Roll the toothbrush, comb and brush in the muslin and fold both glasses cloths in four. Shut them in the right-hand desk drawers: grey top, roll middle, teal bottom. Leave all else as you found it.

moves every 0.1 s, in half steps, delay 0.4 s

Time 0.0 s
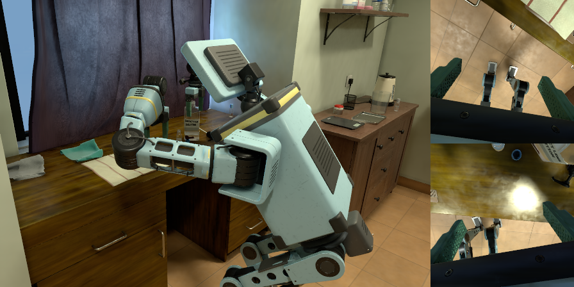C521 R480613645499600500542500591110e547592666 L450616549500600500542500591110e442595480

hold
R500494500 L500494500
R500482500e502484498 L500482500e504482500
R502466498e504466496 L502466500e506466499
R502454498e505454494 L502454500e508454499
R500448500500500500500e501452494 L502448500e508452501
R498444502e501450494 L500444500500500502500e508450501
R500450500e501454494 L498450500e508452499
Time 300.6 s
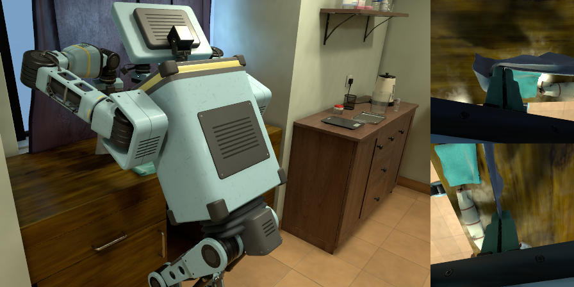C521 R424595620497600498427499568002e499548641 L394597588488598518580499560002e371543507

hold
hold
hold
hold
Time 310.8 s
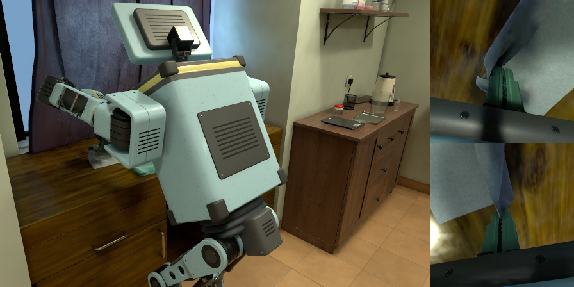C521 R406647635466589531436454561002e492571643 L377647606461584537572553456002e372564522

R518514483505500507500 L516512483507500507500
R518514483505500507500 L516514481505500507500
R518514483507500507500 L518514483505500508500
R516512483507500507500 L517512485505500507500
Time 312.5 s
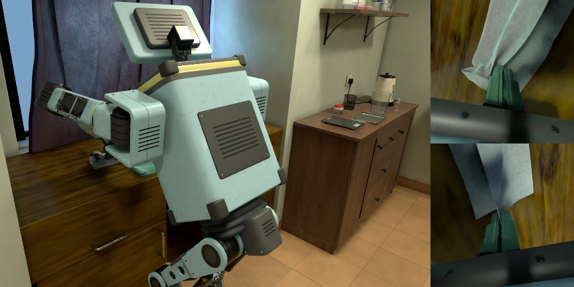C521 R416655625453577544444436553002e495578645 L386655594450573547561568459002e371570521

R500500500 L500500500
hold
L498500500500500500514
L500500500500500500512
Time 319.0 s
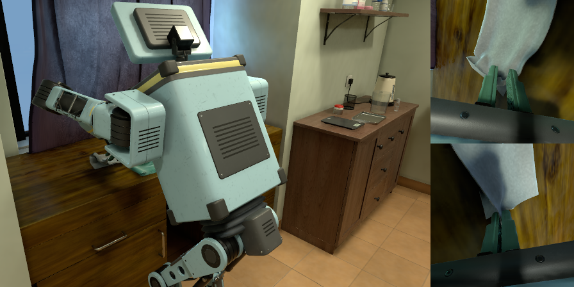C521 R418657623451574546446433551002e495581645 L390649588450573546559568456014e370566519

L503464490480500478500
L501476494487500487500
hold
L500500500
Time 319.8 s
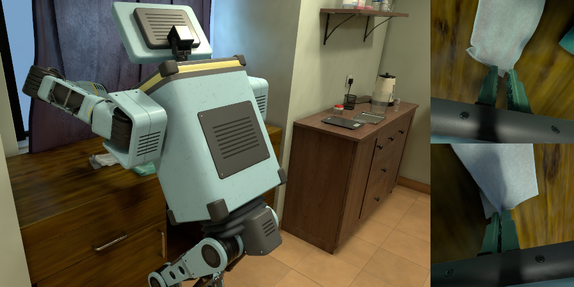C521 R418657623451574546446433551002e495581645 L391638585469591528572542444014e368556512

L477530532480506480500
L477530534480506480500e508528527
Re498494500 L477530532480506480500e513532533
L479528532480506480500e515538537
L479526532480506480500e518546542
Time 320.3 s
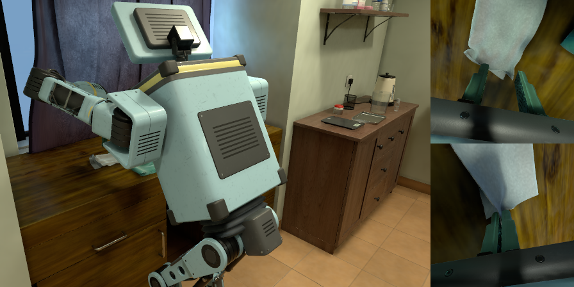C521 R418657623451574546446433551002e495581645 L388641588477595522573532440042e369560514

L479528530482506480500e522546542
L486526519489504487500
L492526505
L494526499
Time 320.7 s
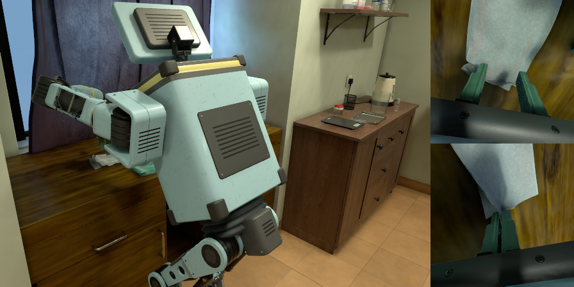C521 R418657623451574546446433551002e495580645 L384647596492599507574510433042e372568522

L492526499
L494526501
L494524501
L489516493
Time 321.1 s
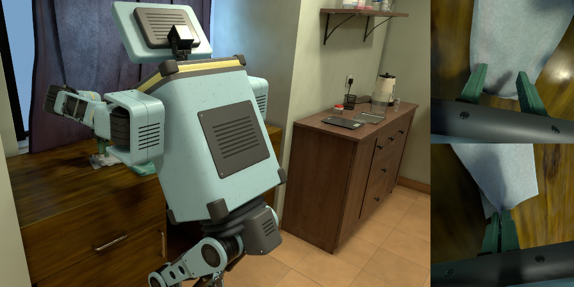C521 R418657623451574546446433551002e495580645 L381653599501600500573499431042e374574526

L479506482
L476500478
R500500500 L476500478
L476500480e488492481
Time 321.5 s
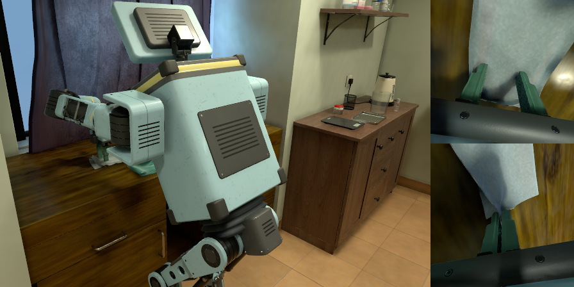C521 R418657623451574546446433551002e495580645 L380658599500600500573500431042e374577526

L478500478e489488485
L478500478e488494479
L476500478
L476502478
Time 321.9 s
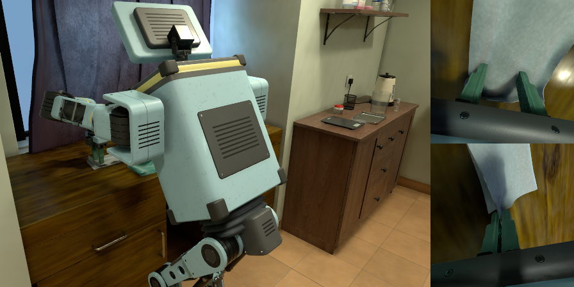C521 R418657623451574546446433551002e495580645 L374659594500600500573500431042e371576522

L478502480
L480502480
L482498480500498500500
L487478485502492502500
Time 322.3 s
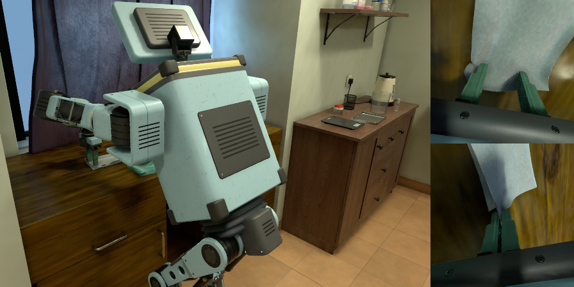C521 R418657623451574546446433551002e495580645 L369659589500600500573500431042e368575517

L497460490504488504500
L503452490505486507500e492460477
L505452490505484507500e494458477
L505450490506484505500e494462475
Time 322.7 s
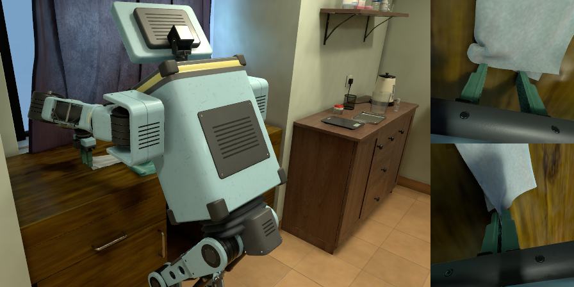C521 R418657623451574546446433551002e495580645 L365658585500600500573500432042e366574513

L505452490506486503500e496466482
L503470494502490502500e499478486
hold
L502500500500500500500
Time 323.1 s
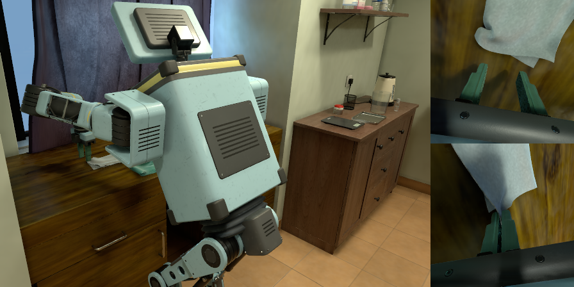C521 R418657623451574546446433551002e495580645 L366648583495600504580506441042e365566508

L500500500
hold
hold
R494500501
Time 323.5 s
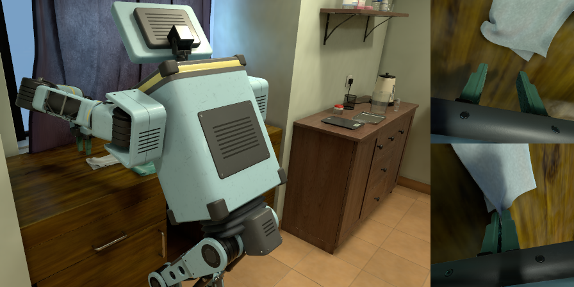C521 R418657623451574546446433551002e495580645 L366643582494600506583509446042e364564506

R486500505
R484500505
R484500505
hold
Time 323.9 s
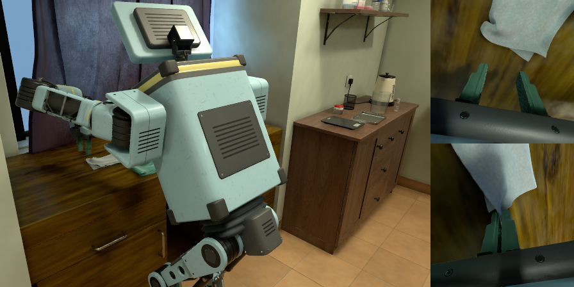C521 R417657624451574546446433551002e494580644 L366643582494600506583509445042e364563506

hold
hold
hold
R500502500500500500514
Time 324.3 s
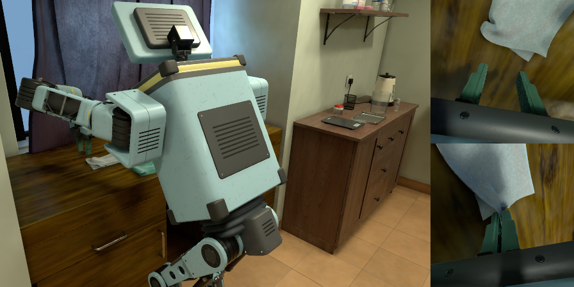C521 R414657624451574546446433551002e493580644 L366643582494600506583509445042e364563506

R500502500500500500510
R500500500
hold
hold
hold
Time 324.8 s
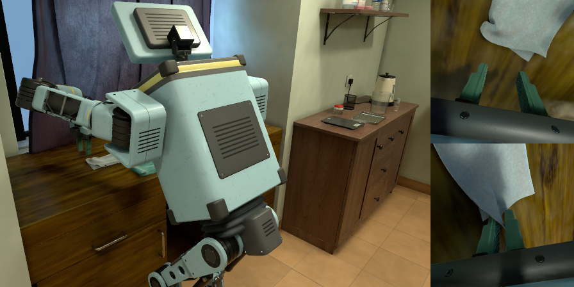C521 R414657624451574546446433551012e493580644 L366643582494600506583509445042e364564506

R504492496
R511484493
R513480489
R511482489
R511482489
R511482489
